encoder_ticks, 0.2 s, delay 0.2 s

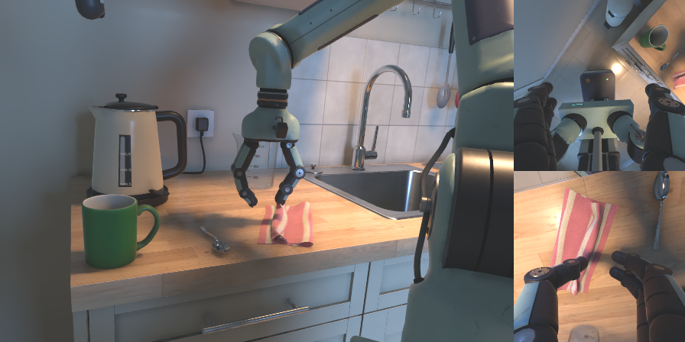R joints -88 -17 -114 109 -58 71 -60, 402 -556 64, 0 1 -100, 86 51 0, 38, tips 0 -31 177, 15 30 178, -15 29 178. L joints -47 25 -1 73 -53 118 96, 448 -42 356, 0 0 -100, 0 -100 0, 152, tips 0 92 177, 15 -91 178, -15 -91 178. Torso joints 485. Camera 160 179 290, 33 -92 -23, -93 -35 6
1052,1855,754,3287,1386,2851,1369,38,0,-31,177,15,30,178,-15,29,178,1512,2334,2033,2882,1442,3393,3143,152,0,92,177,15,-91,178,-15,-91,178,485

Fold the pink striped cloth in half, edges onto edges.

1021,1796,687,3164,1342,2917,1391,38,0,-32,177,15,30,178,-15,30,178,1512,2335,2033,2881,1441,3395,3142,152,0,92,177,15,-91,178,-15,-91,178,484
